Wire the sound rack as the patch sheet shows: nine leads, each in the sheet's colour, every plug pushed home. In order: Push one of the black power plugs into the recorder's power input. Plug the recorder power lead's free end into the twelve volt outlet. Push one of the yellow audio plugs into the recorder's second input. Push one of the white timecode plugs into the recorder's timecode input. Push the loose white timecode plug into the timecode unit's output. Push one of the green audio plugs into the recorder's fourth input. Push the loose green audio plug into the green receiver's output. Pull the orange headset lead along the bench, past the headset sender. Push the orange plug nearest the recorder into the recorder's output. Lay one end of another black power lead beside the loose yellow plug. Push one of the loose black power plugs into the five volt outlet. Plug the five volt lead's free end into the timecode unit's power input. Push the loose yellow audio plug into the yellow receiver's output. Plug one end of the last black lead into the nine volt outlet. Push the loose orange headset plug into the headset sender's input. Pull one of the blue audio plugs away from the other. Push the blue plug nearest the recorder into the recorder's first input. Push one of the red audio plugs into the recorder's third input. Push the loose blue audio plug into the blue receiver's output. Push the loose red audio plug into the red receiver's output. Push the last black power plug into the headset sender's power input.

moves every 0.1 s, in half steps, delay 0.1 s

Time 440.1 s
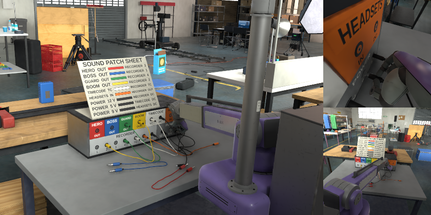C516 R522676727457587524576521561000t518537604i519557604m507532570r492529564l483531557e533624672

R499498503
R497498503
hold
R498498501
R499498503t501508493i501494496l501500500
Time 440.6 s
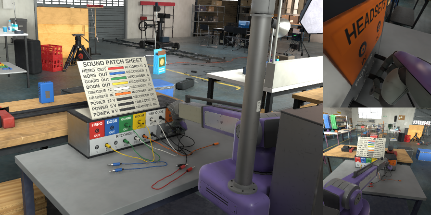C516 R521676728457587524576521561000t518537604i519557604m507532570r492529564l483531557e533624673

Rt501505495i501496498
hold
R502498499t501507494i501493497
hold
hold
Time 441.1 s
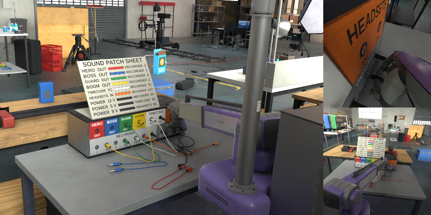C516 R521676728457587524576520561000t518537604i519557604m507532570r492529564l483531557e533624673

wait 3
R500498500t501505495i501494497
R497498503t501506495
R494498507t501507494i502493496
R494498507t501509493i502491495
R492498508t502510493i502490494
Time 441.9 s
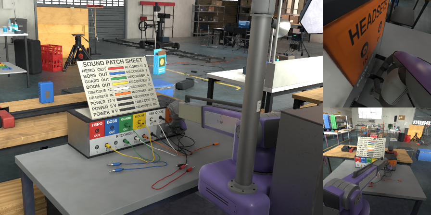C516 R521676729457587524576520561000t517537604i520557604m507532570r492529564l483531557e532624674

R491500510t502511492i501488493
R491500510t503512491i502487491
R491500510t504514490i501485490
R491500510
Ri503485490
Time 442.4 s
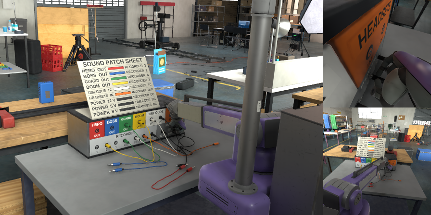C516 R520676730457587524577520561000t516538603i519558605m507532570r492529564l483531557e531624675

Ri503485489
hold
hold
R499500503
R501498502t503511494i502488492
Rt501504498i501496498r500500499
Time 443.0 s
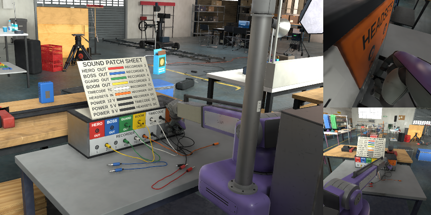C516 R519676730457587524576520561000t516538603i519558605m507532570r492529564l483531557e531624675

Rt499500500i499500500r500500499l501500500
Rt500499499i499501500r499500500l499500500
Rt500498500i499502500r499500500l500500501
Rr500501500l500500501
Rt500496501i499504501r501500500l501500500
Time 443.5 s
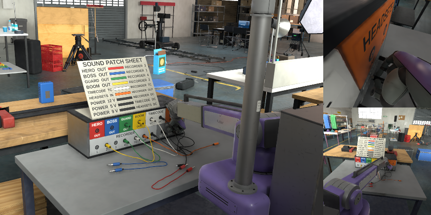C516 R519676731457587524576520561000t516536603i519559604m507532570r492529564l483531557e531623676

Rt501495500i499506501m500500504r500500503l500500502
Ri499504500m500501507l500499506
Rt501499500i500502500m499503512r499502510l500500509
Rl500500505
Rm500501504l500501503
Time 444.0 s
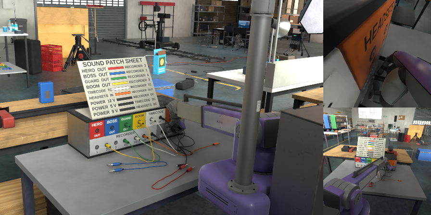C516 R519676731457587524576521561003t517531604i518564605m506534579r492530572l483531564e531624676

Rm500501503r499501504l500502506
Rm500501503
hold
Rm500501503
hold
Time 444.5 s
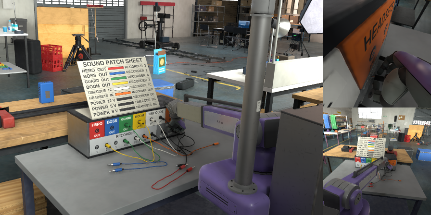C516 R519676731457587524576521561003t517532604i518564605m506536586r491531578l482532569e531624676

R501498497m500501502l500500501
R507498495503500497500
R511500491506500493500
R515502489508500492500
R514504487506500493500
R509506492
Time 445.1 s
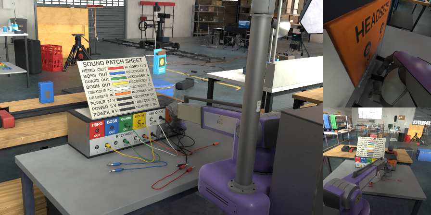C516 R522676729461588527577515562004t517532604i518564605m506537587r491531578l482532570e531625672

R507504495
hold
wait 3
Rt500502500i500497499
Rt500505500i500495499
hold
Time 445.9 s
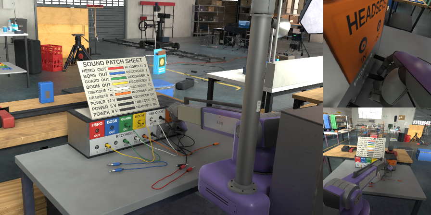C516 R522677729462588528577514562001t517534604i518562605m506537587r491531578l482532570e532626672

Ri501495499
Rt500498499i500499499
Rt501500498i501497498m500499499r500499498l500500499
Rt501503497i501495497m500498496r500499496l501499497
Rt501506498i501493497l502499496
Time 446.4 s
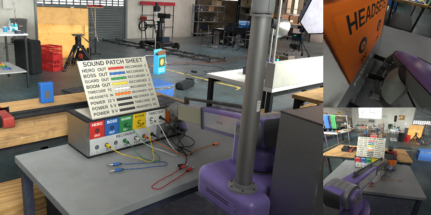C516 R523677729462588528577514562000t518535603i519559604m506536585r491531577l482532568e532626672

Rt501506498m500498496r501499496l502499496
Ri501494497m500498496r500499496l501500496
Rt500506497i501493496m500498496r500499496l501499496
Rm500499496r500499496l501499496
Rt501506497m500499496r500499496l501500496
